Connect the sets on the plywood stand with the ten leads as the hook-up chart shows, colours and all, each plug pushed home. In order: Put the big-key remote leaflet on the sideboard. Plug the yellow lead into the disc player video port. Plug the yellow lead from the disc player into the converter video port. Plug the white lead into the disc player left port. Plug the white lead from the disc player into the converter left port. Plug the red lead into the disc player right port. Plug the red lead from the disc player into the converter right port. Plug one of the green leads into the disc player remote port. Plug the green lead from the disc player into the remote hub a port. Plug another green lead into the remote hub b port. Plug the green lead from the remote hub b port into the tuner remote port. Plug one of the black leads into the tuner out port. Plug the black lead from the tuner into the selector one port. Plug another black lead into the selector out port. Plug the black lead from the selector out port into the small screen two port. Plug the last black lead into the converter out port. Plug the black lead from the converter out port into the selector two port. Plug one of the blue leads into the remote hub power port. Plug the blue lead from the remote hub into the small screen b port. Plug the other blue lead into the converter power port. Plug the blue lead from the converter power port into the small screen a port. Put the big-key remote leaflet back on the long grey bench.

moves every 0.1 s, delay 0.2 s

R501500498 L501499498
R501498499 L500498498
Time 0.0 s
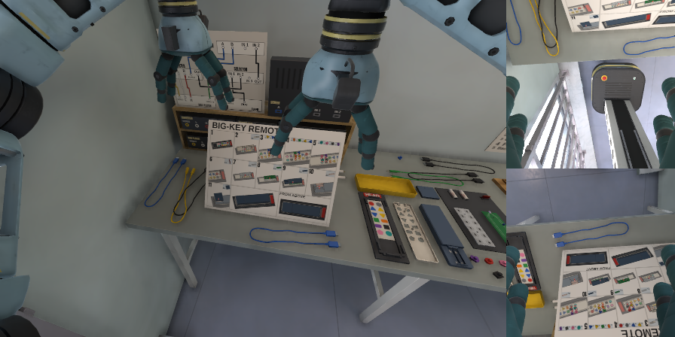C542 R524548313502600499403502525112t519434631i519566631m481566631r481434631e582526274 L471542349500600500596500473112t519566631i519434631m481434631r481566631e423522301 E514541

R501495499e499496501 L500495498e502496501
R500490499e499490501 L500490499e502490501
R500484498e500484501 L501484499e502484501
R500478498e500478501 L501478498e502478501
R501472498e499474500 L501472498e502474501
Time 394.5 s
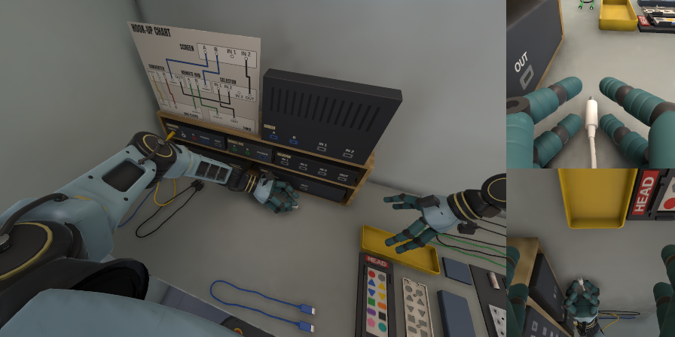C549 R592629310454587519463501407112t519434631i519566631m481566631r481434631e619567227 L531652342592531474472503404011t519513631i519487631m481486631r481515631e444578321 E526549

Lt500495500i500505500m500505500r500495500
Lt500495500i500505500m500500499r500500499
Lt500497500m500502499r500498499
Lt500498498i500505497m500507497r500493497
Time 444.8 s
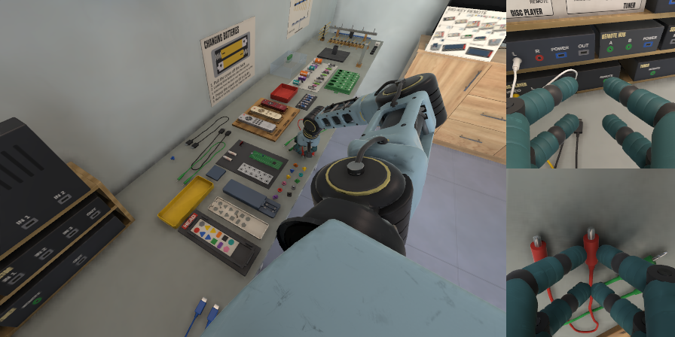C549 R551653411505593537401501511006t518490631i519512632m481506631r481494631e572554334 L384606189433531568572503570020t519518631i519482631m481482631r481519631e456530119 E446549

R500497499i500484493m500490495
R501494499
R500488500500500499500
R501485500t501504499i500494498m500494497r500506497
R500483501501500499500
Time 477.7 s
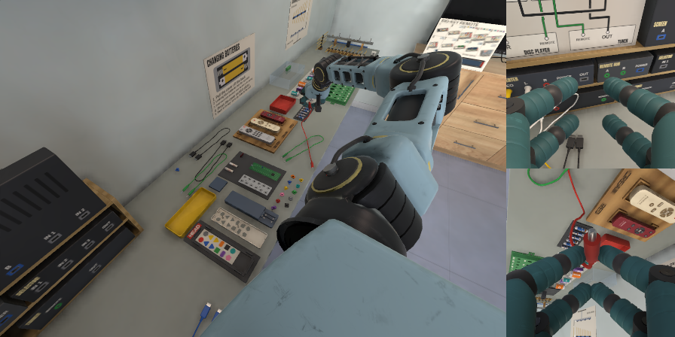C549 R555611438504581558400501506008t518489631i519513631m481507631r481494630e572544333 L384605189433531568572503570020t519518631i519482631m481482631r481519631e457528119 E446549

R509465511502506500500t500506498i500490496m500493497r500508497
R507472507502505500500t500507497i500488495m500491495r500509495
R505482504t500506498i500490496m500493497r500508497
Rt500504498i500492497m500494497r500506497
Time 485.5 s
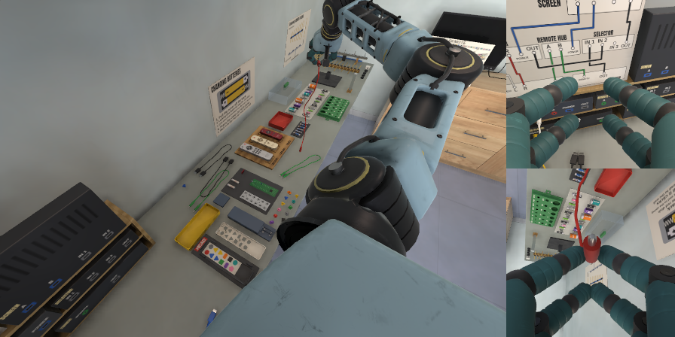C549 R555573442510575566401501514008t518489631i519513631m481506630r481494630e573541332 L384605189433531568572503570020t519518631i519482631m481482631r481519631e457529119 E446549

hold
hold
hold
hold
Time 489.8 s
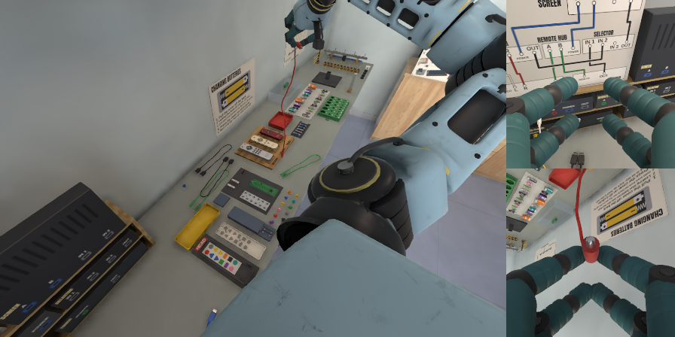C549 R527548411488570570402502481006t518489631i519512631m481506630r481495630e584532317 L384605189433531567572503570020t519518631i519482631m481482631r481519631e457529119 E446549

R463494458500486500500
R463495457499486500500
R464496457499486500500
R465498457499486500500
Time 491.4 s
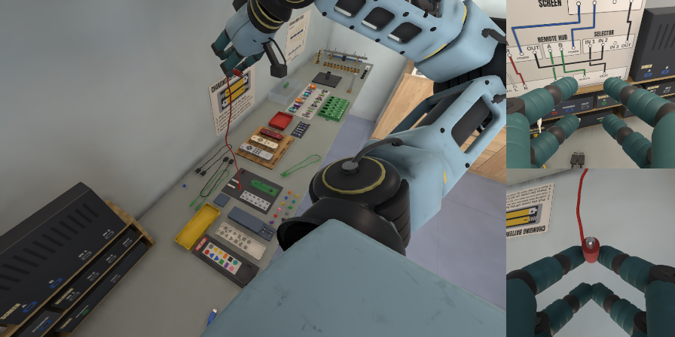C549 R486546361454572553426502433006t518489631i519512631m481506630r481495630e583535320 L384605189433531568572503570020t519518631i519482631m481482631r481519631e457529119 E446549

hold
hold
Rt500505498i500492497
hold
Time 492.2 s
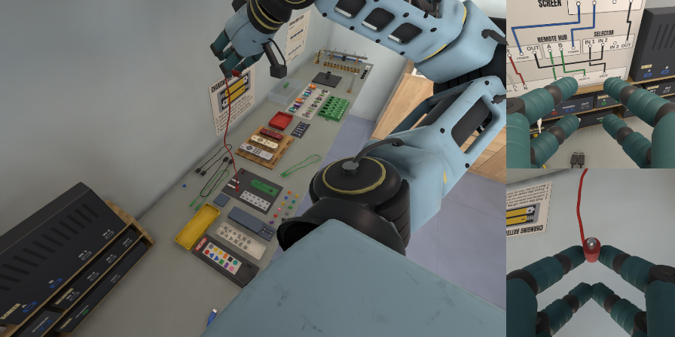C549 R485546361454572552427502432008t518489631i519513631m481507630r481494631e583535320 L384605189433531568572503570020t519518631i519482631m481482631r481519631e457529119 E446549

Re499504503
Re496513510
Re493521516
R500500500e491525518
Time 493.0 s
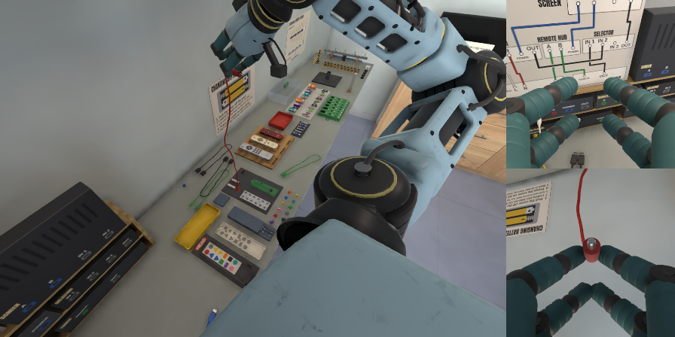C549 R485546361453572552427502432008t518489631i519513631m481507630r481494631e581542325 L384605189433531568572503570020t519518631i519482631m481482631r481519631e457528119 E446549

R471501466499488499500
R467501461499487499500
R465501460499486499500
R465502460500486499500
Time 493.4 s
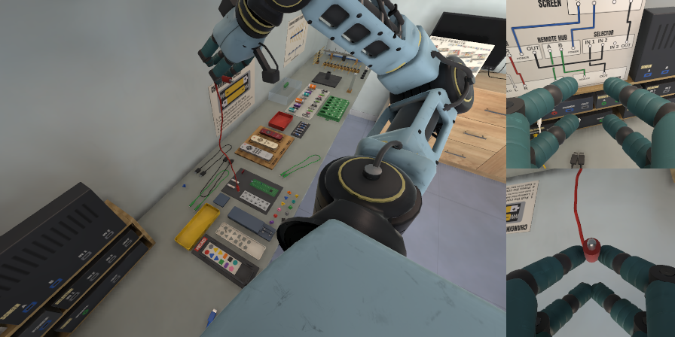C549 R479547353450572547433502426008t518489631i519513631m481507630r481494631e575546331 L384605189433531568572503570020t519518631i519482631m481482631r481519631e457529119 E446549

R466503460499486499500t500506497i500490496m500492496r500508496
R467503460499486500500t500505498i500492497m500494497r500506497
R468503460499486500500
R468502461499486499500m500494498
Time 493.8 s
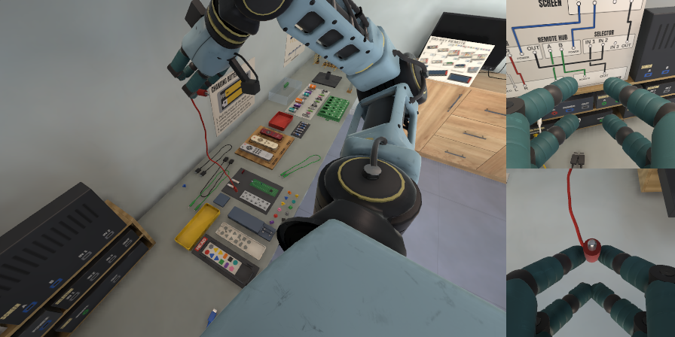C549 R468547340444573539445502416007t518490631i519513631m481507630r481494630e563548340 L384605189433531567572503570020t519518631i519482631m481482631r481519631e457529119 E446549

R468503460499486499500
R468504459499486499500
R469505458499485500500
R469504458499485500500e457499505
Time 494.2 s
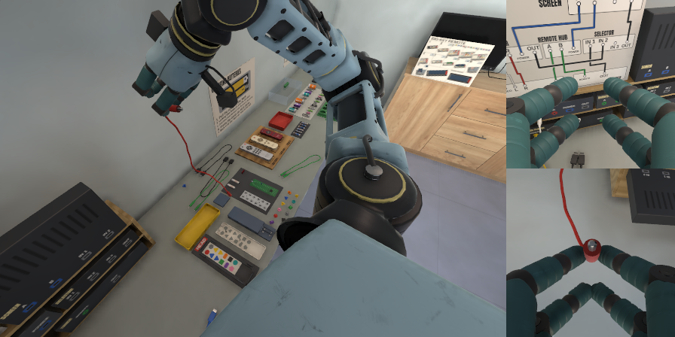C549 R458548327440574529458502409007t519489631i519513631m481507631r481494630e548550346 L384605189433531567572503570020t519518631i519482631m481482631r481519631e457529119 E446549

R469503458500484500500i500491496m500493497r500507497e459496503
R469503459500484499500t500506497i500489496m500492496r500508496e459495501
R469504459500484499500t500508497i500488495m500490495r500510495
R469506458500484500500t500509496i500487494m500489494r500511494
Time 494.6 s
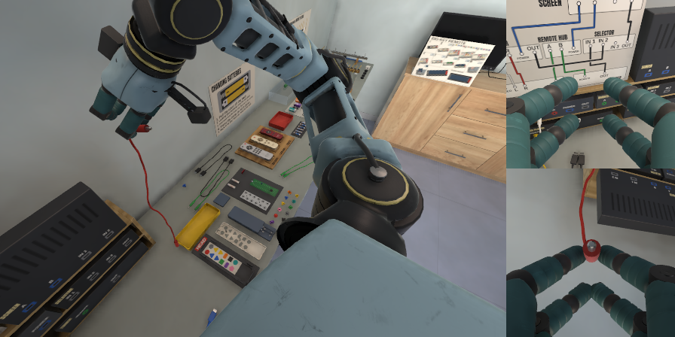C549 R447550313436575519474502403007t518489631i519513631m481507631r481494630e533549348 L384605189433531568572503570020t519518631i519482631m481482631r481519631e457528119 E446549

R470507458500483500500i500485494m500487494r500513494
R470507458500483500500t500510496i500483493m500486493r500514493
R469507459499483500500
R469508459499483500500
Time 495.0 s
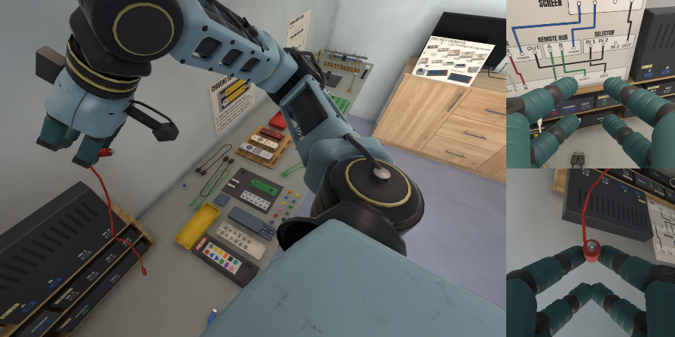C549 R437551299435576507492502400007t519490631i519512631m481506630r481495630e520548347 L384604189433531568572503570020t519518631i519482631m481482631r481519631e458528119 E446549

R471510459499483500500
R472511459500484500500
R473512459500484500500
R473512459500483500500
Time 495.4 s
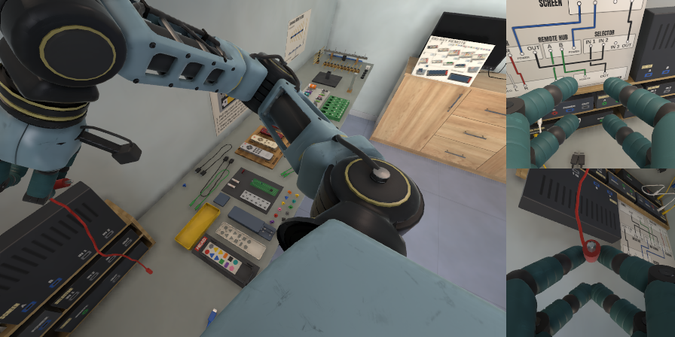C549 R428554286436577495510502401006t518490631i519512631m481506630r481495630e507549344 L384604189433531567572503570020t519518631i519482631m481482631r481519631e458528119 E446549

R472512460499483500500
R472512462499484500500
R476510467499486500500
R482508474500489501500
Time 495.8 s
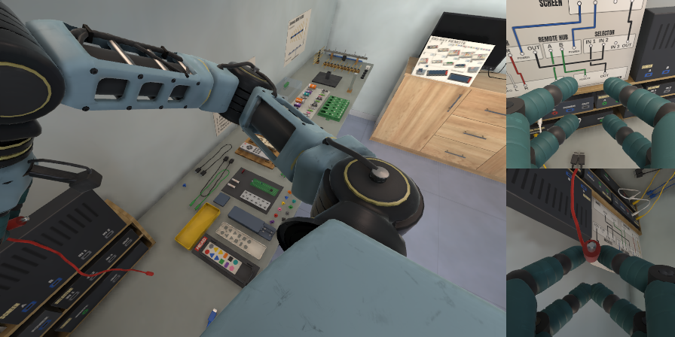C549 R418559271439577482530502405006t519490631i519512631m481506630r481495630e493551337 L384604189433531567572503570020t519518631i519482631m481482631r481519631e458528119 E446549

R490505484
R497502493500497501500
Rt500509496i500486494m500488494r500512494
Rt500506498i500491496m500493497r500507497
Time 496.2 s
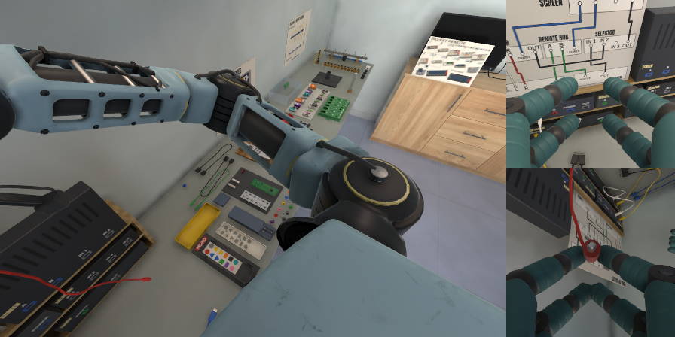C549 R413561264441577477539502408006t519490631i519512631m481506630r481495630e488552333 L384604189433531568572503570020t519518631i519482631m481482631r481519631e458528119 E446549

Rt500505498i500493497m500495498r500505498
hold
hold
hold
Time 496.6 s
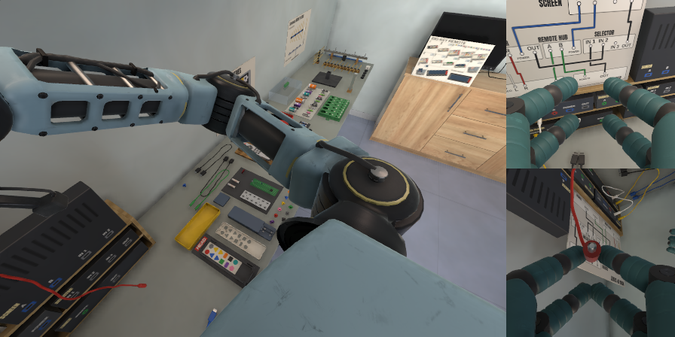C549 R413561264441577476539502408007t519489631i519513631m481506630r481494630e488552333 L384604189433531568572503570020t519518631i519482631m481482631r481519631e458528119 E446549

R503499501
hold
hold
hold
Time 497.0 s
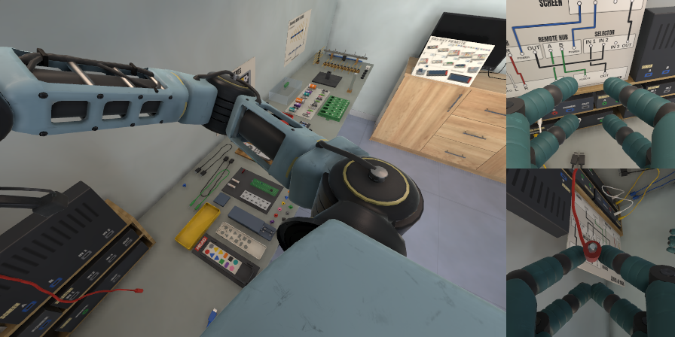C549 R413561264441577476539502408007t519490631i519513631m481506630r481494631e488552333 L384604189433531568572503570020t519518631i519482631m481482631r481519631e458528119 E446549

hold
hold
E502500
E517501
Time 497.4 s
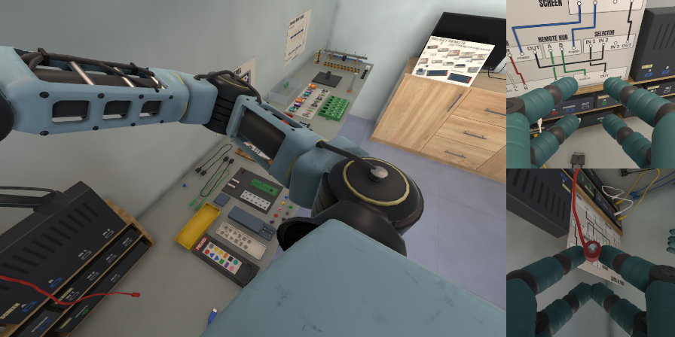C549 R413561264441577476539502408007t519490631i519513631m481506630r481494631e488552333 L384604189433531568572503570020t519518631i519482631m481482631r481519631e458528119 E446549

R503499500 E544504
E577506
E608509
E632510
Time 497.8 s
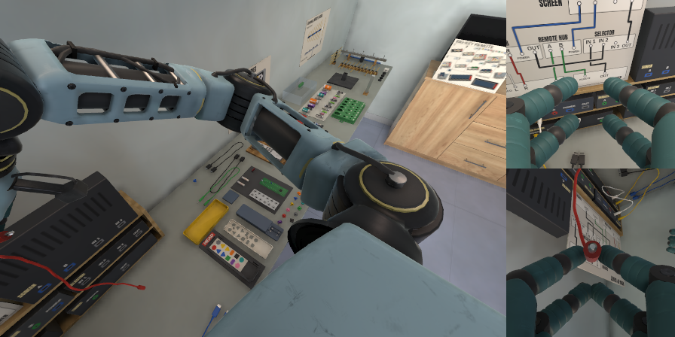C549 R417561273439577483529502404007t519490631i519513631m481506630r481494631e499552334 L381604202441531574579503562020t519518631i519482631m481482631r481519631e447528124 E452549

E646512
E648512
E640511
E621509
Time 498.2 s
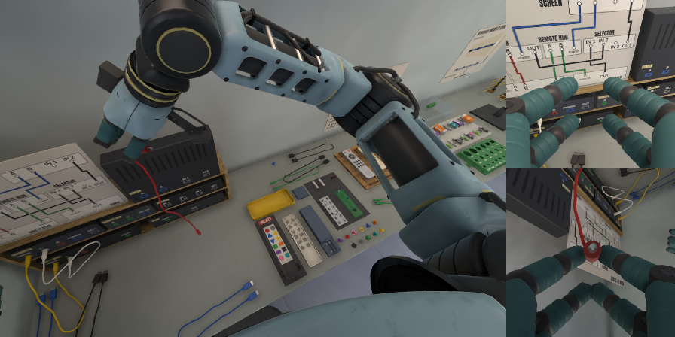C552 R455560311439577518473502404008t519490631i519513631m481506630r481494631e556551319 L385603271490531595600503510020t519518631i519482631m481482631r481519631e399527170 E484552

E593507
E557505
hold
hold
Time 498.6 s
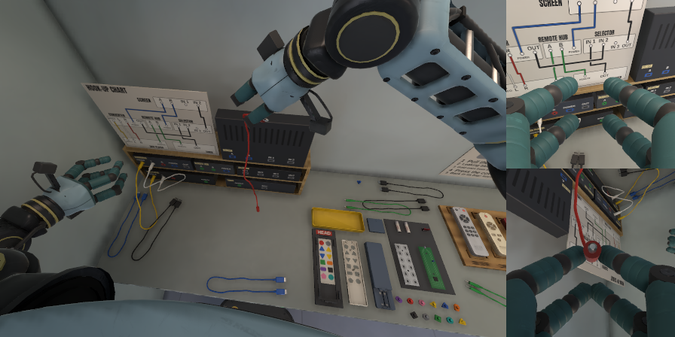C554 R503559324457577547428502431008t519490631i519513631m481506630r481494631e594550278 L422602325540531586590503457020t519518631i519482631m481482631r481519631e383526231 E515554

hold
hold
hold
hold
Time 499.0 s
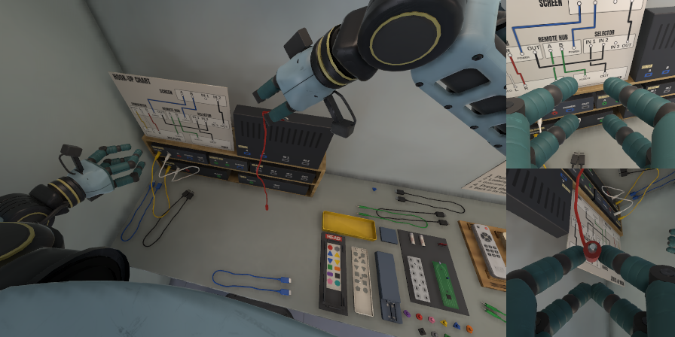C554 R506559324459577548425502434008t519490631i519513631m481506630r481494631e596550275 L426602327543531585589503454020t519518631i519482631m481482631r481519631e383526235 E517554

hold
hold
hold
hold
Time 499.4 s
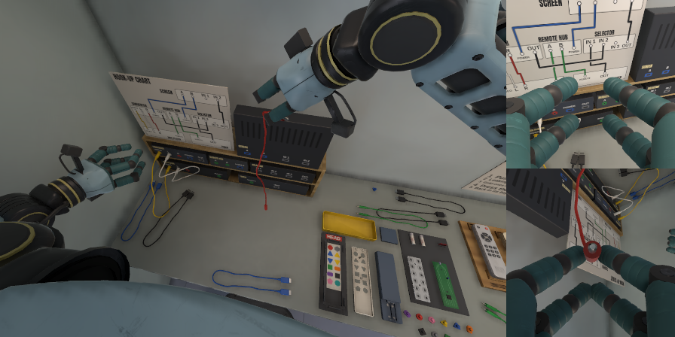C554 R506559324459577548425502434008t519490631i519513631m481506630r481494631e596550275 L426602327543531585589503454020t519518631i519482631m481482631r481519631e383526235 E517554

hold
hold
hold
hold
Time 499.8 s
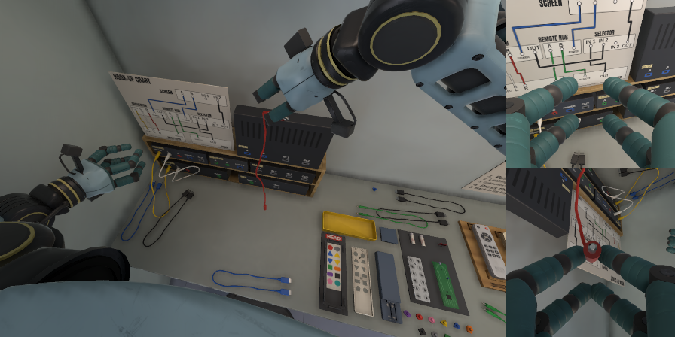C554 R506559324459577548425502434008t519490631i519513631m481506630r481494631e596550275 L426602327543531585589503454020t519518631i519482631m481482631r481519631e383526235 E517554

hold
hold
hold
hold
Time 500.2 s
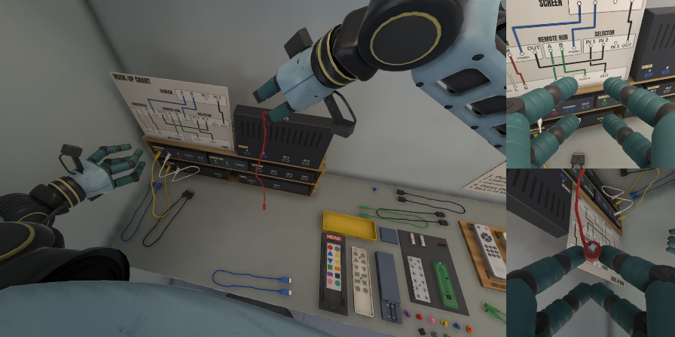C554 R506559324459577548425502434008t519490631i519513631m481506630r481494631e596550275 L426602327543531585589503454020t519518631i519482631m481482631r481519631e383526235 E517554

hold
hold
hold
hold
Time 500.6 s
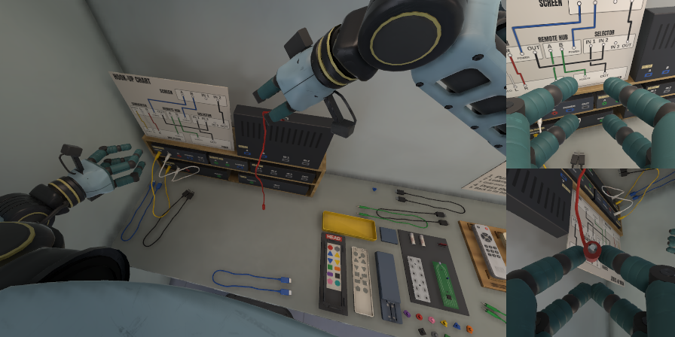C554 R506559324459577548425502434008t519490631i519513631m481506630r481494631e596550275 L426602327543531585589503454020t519518631i519482631m481482631r481519631e383526235 E517554

hold
hold
hold
hold
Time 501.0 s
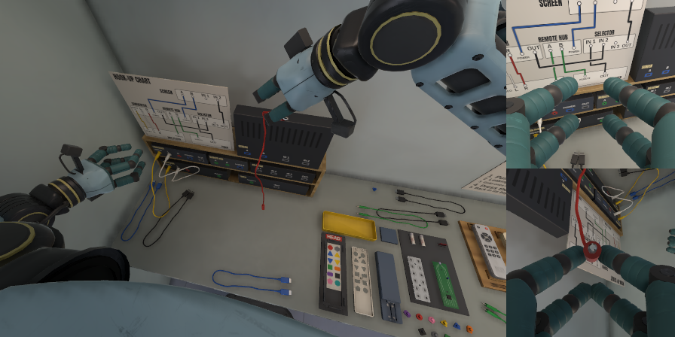C554 R506559324459577548425502434008t519490631i519513631m481506630r481494631e596550275 L426602327543531585589503454020t519518631i519482631m481482631r481519631e383526235 E517554

hold
hold
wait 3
R500501499
R498506502500498500500
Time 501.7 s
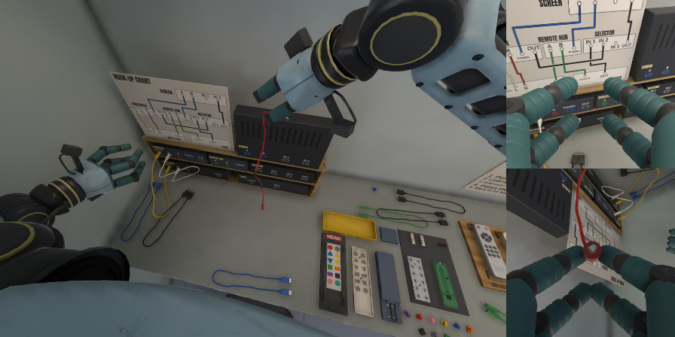C554 R506559324459577548425502434008t519490631i519513631m481506630r481494631e596550275 L426602327543531585589503454020t519518631i519482631m481482631r481519631e383526235 E517554

R494513505500496500500
R488522508500493501500
R482530510500491501500
R478535510500490501500i501491496m500493497r500507497
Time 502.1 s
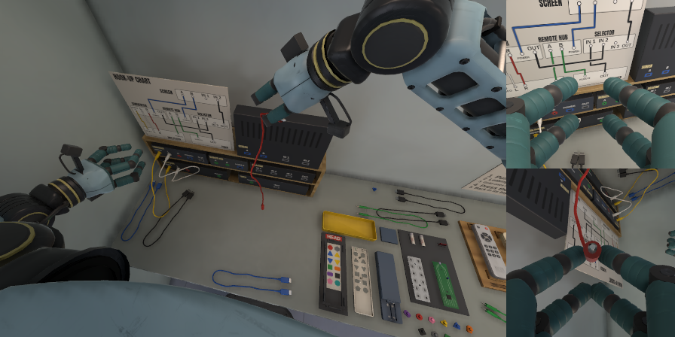C554 R505561325458577547427502432008t519490631i519513631m481507630r481494631e595551275 L426602327543531585589503454020t519518631i519482631m481482631r481519631e383526235 E517554

R476537509501489501500t500506498i501489496m500492496r500508496e488517505
R475536507501488501500t500507497i501487495m500490495r500510495
R474534504501487500500t500508496i501486494m500489494r500512494
R473533499500487500500t500509496i501485493m500487494r500513493
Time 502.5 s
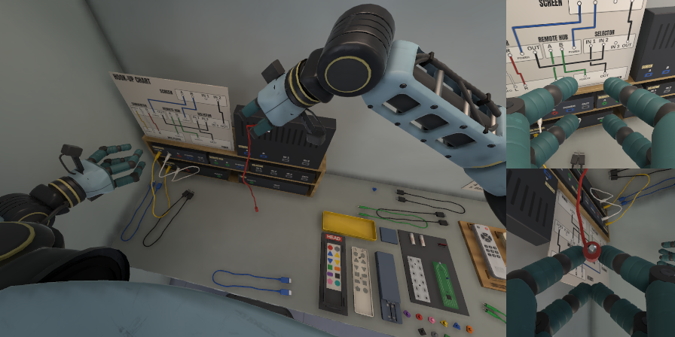C554 R496574328451577541436501423007t519489631i519513631m481506630r481495630e591558277 L426603327543531585589503454020t519518631i519482631m481482631r481519631e383526235 E517554

R472532495501487500500t500510496i501483493m500486493r500514493
R470531490501487501500
R469530486501487501500
R466529482500486501500
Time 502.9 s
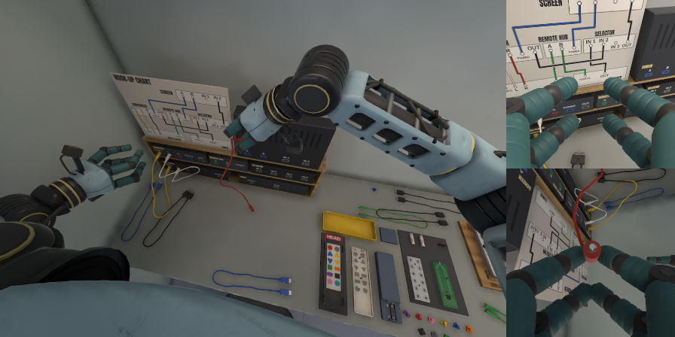C554 R489584328447577535447501415006t519490631i519512631m481506630r481495630e587562278 L426603327543531585589503454020t519518631i519482631m481482631r481519631e383526235 E517554

R465530480500486500500
R465529480500486500500
R467530482500487500500
R470530483500487500500
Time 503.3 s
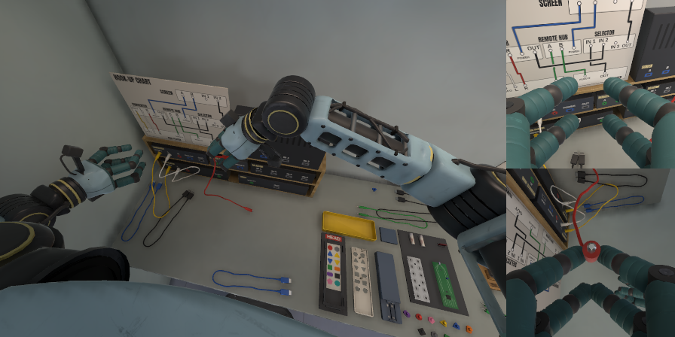C554 R478594323442577526460501408006t519490631i519512631m481506630r481495630e581567280 L426603327543531585589503454020t519518631i519482631m481482631r481519631e383526235 E517554

R471530484501488501500
R472530484501489501500
R472530483501489501500
R472531483500489500500
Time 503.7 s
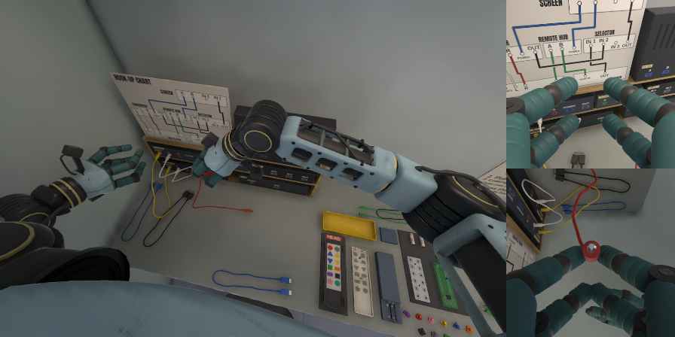C554 R467605317438577517475501403006t519490631i519512631m481506630r481495630e572573280 L426603327543531585589503454020t519518631i519482631m481482631r481519631e383526235 E517554

R472531484500489500500
R473532484500489500500
R474533484500489500500
R475533484501489500500
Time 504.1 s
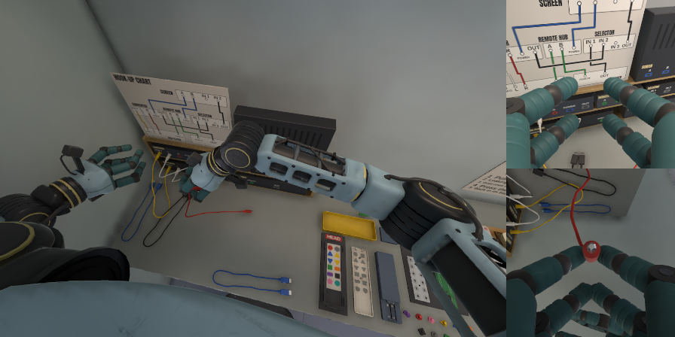C554 R459614312437577510486501401006t519490631i519512631m481506630r481495630e566576280 L426603327543531585589503454020t519518631i519482631m481482631r481519631e383526235 E517554

R475531484501489500500
R478527486501491500500
R483521489500493500500
R490513493
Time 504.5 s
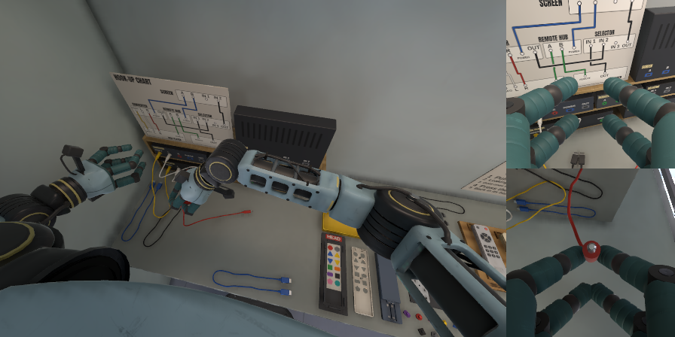C554 R450624307436577502498501400006t519490631i519512631m481506630r481495630e558580279 L426603327543531585589503454020t519518631i519482631m481482631r481519631e383526235 E517554

hold
Rt500509496i501486493m500488494r500512494
Rt500505498i501491496m500493497r500507497
Rt500504499i501493497m500495498r500505498
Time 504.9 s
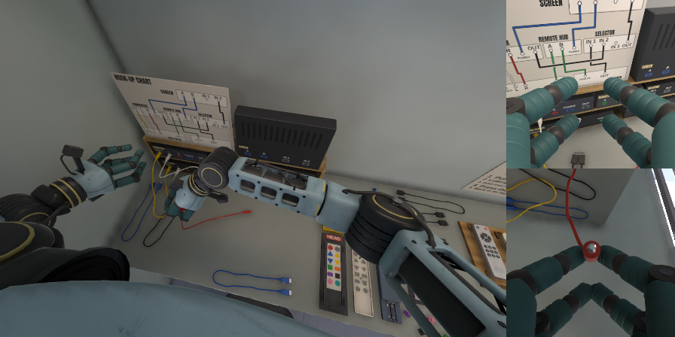C554 R447629306436577499503501400006t519490631i519512631m481506630r481495630e553582277 L426603327543531585589503454020t519518631i519482631m481482631r481519631e383526235 E517554

Ri501493497
Ri501492497
R500502499t500505498i501492497 L501502499
R500507499e499506501 L501507499e500508501
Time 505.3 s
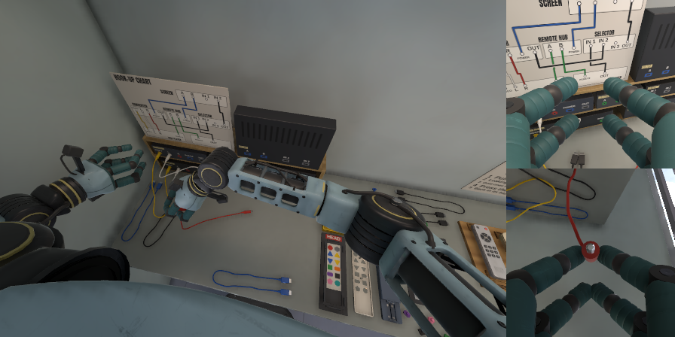C554 R447629305436577499503501400008t519489631i519512631m481506630r481494631e553582277 L426603327543531585589503454020t519518631i519482631m481482631r481519631e383526235 E517554

R501514498e499513501 L501514499e500515501
R501521498e499521501 L501521499e500522500
R501527499e499526500 L501527498e499527501
R501533499e498530499 L501533498e498532504
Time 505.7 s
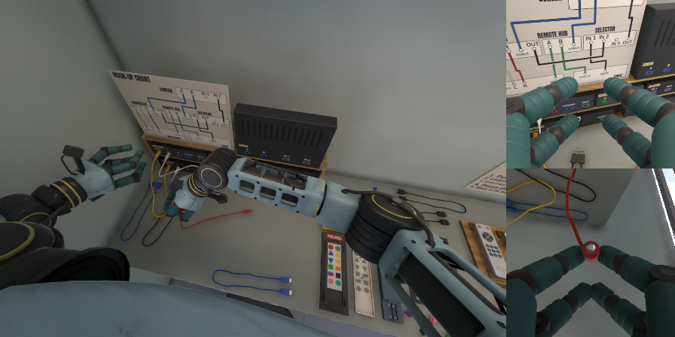C554 R447629306436577499503501400007t519489631i519512631m481506630r481494631e553581277 L426603328543531585589503454020t519518631i519482631m481482631r481519631e383526236 E517554

R501534499e498531499 L501534498e498533504
R501532498e498531499 L501532499e499532502
R501529498e499530500 L501529499e500530500
R501530498e499530500 L501529498e500530501
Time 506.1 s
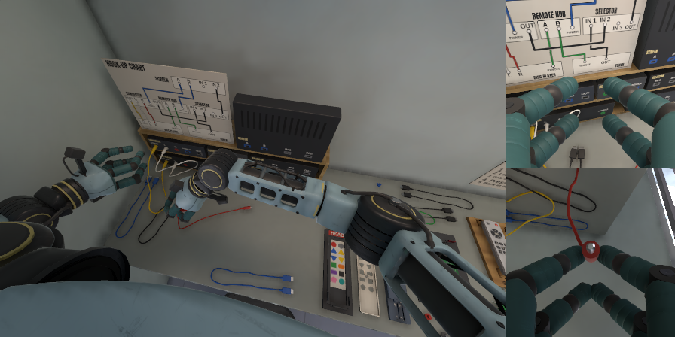C554 R447630306436577499503501400007t519489631i519512631m481506630r481494631e552581277 L426604327543531585589503454020t519518631i519482631m481482631r481519631e383526236 E517554

R501530499e498530500 L501529498e500530501
R501530499e498530500 L501530498e499530501
R500529499e498529500 L501529499e499530501
R500528499e499529500 L501529499e499530501
